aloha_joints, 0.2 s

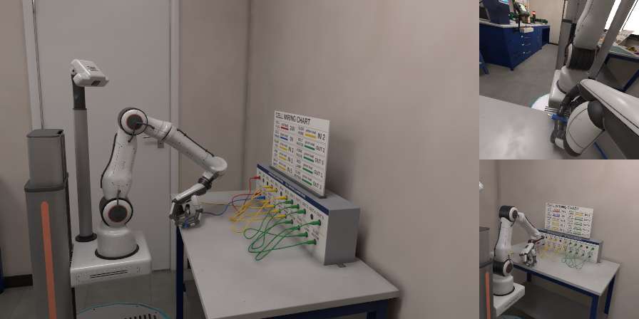R joints -4 5 121 -49 119 167, 326 -66 4, -9 -41 -91, -98 21 0, 0, tips 24 53 153, 28 78 156, 9 62 91, -14 59 81, -31 59 74. Torso joints 283. Base. Camera 16 -1390 573, 37 91 -20, 93 -37 4
[-0.070, 0.091, 2.112, -0.861, 2.083, 2.909, 0.00, 0.024, 0.053, 0.153, 0.028, 0.078, 0.156, 0.009, 0.062, 0.091, -0.014, 0.059, 0.081, -0.031, 0.059, 0.074, 0.283, 0.000, 0.000, 0.000]

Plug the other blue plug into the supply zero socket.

[-0.086, 0.069, 2.070, -0.923, 2.178, 2.845, 0.00, 0.026, 0.062, 0.149, 0.028, 0.070, 0.151, 0.009, 0.063, 0.089, -0.015, 0.059, 0.080, -0.030, 0.059, 0.072, 0.284, 0.000, 0.000, 0.000]
